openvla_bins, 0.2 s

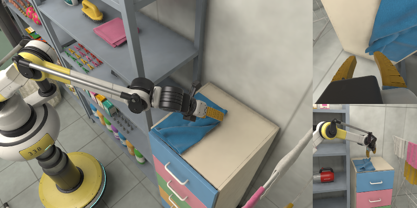R 217 46 978, 66 24 72, -72 -10 69, 58. Camera 1927, -8 -63 -78

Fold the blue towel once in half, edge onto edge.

130 127 130 146 137 145 140
